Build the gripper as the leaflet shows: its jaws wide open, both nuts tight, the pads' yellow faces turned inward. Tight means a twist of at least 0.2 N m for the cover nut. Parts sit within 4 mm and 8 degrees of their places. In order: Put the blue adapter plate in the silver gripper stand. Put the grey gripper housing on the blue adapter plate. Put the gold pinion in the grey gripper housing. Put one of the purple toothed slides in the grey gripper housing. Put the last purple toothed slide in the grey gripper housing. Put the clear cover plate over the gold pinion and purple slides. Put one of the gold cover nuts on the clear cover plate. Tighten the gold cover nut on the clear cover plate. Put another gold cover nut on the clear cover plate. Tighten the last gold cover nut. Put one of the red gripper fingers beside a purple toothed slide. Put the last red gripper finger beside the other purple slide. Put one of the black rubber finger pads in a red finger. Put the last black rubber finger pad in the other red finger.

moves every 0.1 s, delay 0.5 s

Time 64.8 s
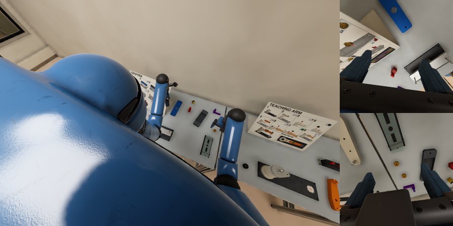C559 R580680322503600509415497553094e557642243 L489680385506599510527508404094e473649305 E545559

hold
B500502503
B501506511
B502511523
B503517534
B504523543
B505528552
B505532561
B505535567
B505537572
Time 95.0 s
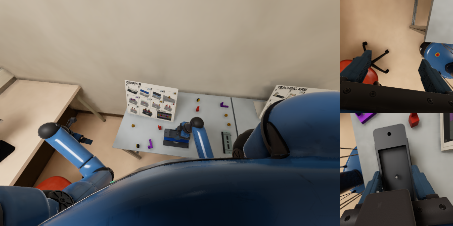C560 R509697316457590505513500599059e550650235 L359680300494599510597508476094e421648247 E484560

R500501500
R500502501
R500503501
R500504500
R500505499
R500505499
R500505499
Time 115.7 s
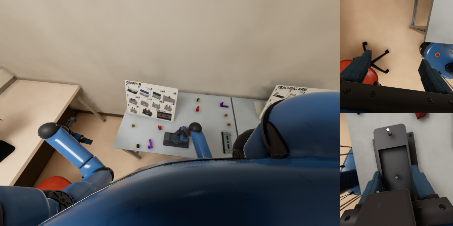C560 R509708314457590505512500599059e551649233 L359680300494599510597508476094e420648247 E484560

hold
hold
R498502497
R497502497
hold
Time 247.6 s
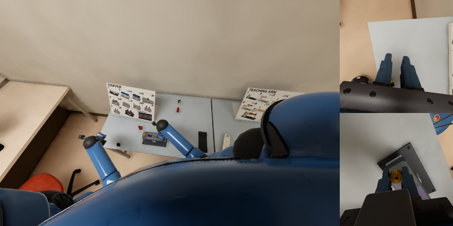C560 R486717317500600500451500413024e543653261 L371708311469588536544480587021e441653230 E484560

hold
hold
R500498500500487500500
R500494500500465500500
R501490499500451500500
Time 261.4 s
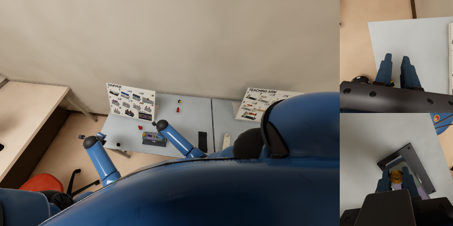C560 R486718317500600500451500413028e543653261 L371708311469588536544480587021e441653230 E484560

R500490500500450500500
R501489499500447500500
R501491500500447500500
R500496500500449500500
R500499500500451500500
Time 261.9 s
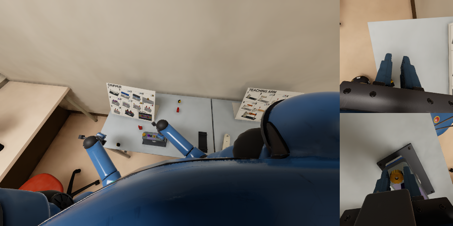C560 R486717317500600500458500409029e543653261 L371708311469588536544480587021e441653230 E484560

R500500500500452500500
R500500500500452500500
R500500500500451500500
R500500500500451500500
R500500500500452500500
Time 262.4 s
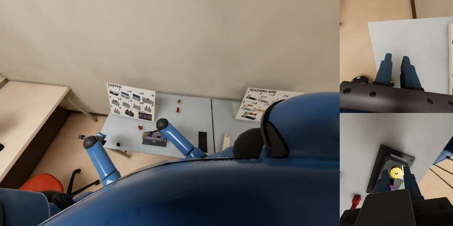C560 R486713317500600500552500414029e543653261 L371708311469588536544480587021e441653230 E484560

R500500500500452499500
R500500500500452499500
R500505500500449500500
R500513500500446500500
R500514499500458500470
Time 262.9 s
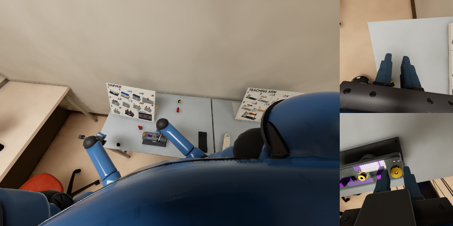C560 R486713317499600500600501491029e543653260 L371708311469588536544480587021e441653230 E484560

R500507500500480500500
R500501500500495500500
R500500500
hold
hold
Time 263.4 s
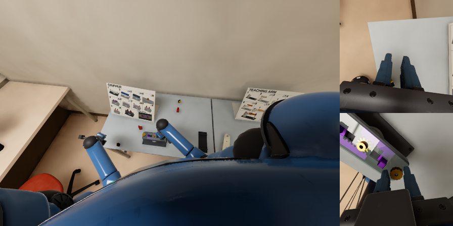C560 R486717317500600500558500582029e543653261 L371708311469588536544480587021e441653230 E484560

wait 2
R500500500501522500500
R500500500501545500500
R500500500500552500500
R500500500500552500500
R500500500500552500500
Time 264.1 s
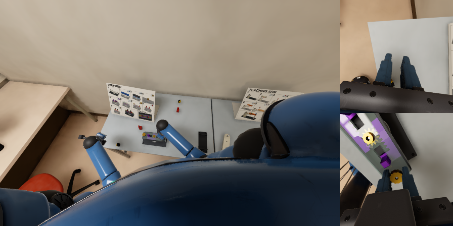C560 R486718317500600500549500587024e543653261 L371708311469588536544480587021e441653230 E484560

R500500500500553500500
R500500500500554500500
R500500500500553500500
R501501500500553500500
R501501500500551500500
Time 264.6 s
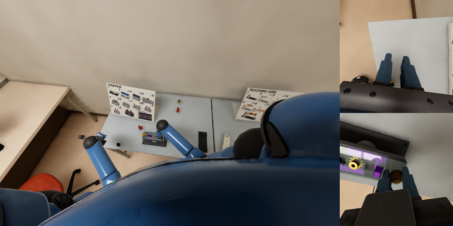C560 R486718317500600500597500523024e543653261 L371708311469588536544480587021e441653230 E484560

R501501500500532500500
hold
hold
hold
R500501500500512500500
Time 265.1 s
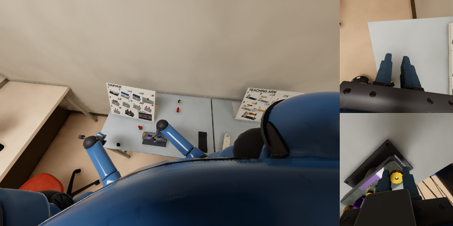C560 R486718317500600500572500431025e543653261 L371708311469588536544480587021e441653230 E484560

R500501500500521500500
R500501500500516500500
hold
hold
R500500500500500500500
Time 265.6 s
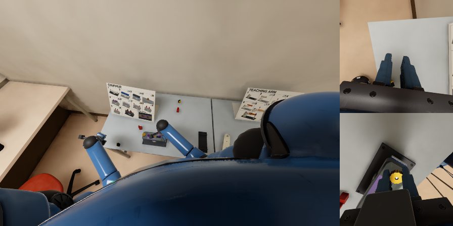C560 R486718317500600500558500418024e543653261 L371708311469588536544480587021e441653230 E484560

hold
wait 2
R500500500500500500515
R500500500500500500505
hold
hold
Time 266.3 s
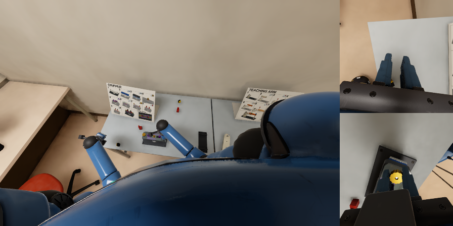C560 R486718317500600500543500410025e543653261 L371708311469588536544480587021e441653230 E484560

hold
hold
hold
hold
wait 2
R500490500
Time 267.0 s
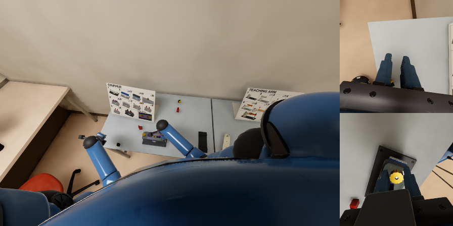C560 R486718317500600500543500410030e543653261 L371708311469588536544480587021e441653230 E484560

R501480500500500500514
R502474501501500500500
R503472505501498500500
R508474515503492499500
R513479526506487498500
R517487534509485497500
R519494539510485497500
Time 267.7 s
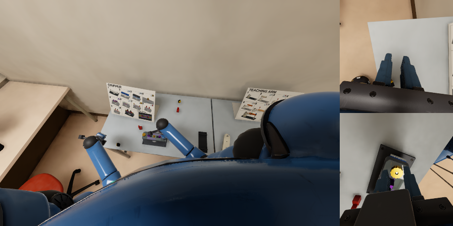C560 R486712317500600500543500410030e543653260 L371708311469588536544480587021e441653230 E484560

R520499540510484496500
R520503539510484495500
R520505538510485495500
R519507538510484495500
R518508537510484494500
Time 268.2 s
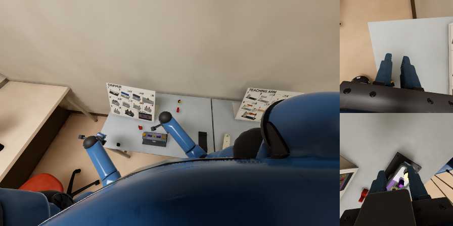C560 R493701329501599511560508420044e543653262 L371708311469588536544480587021e441653230 E484560

R518509537509485493500
R517510537509484492500
R517512537508484492500
R516515536507485492500
R515517535507486492500
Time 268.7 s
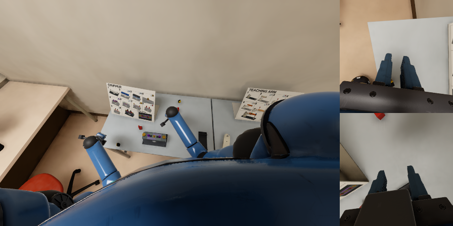C560 R503703351503595530582514445044e542652264 L371708311469588536544480587021e441653230 E484560

R512519530506487493500
R508520524504489494500
R505518518502493496500
R503514512501497498500
R501508506
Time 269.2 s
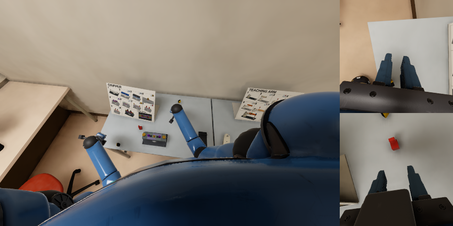C560 R513710371506589545596507473044e540652271 L371708311469588536544480587021e441653230 E484560

hold
hold
hold
hold
R500507503500501500500
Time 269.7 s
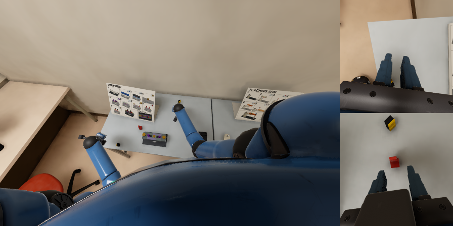C560 R517719382507587550599500487044e538650279 L371708311469588536544480587021e441653230 E484560

R500513507500502500500
R499517510500503500500
R499518511500503500500
R500518510500502500500
R501516509
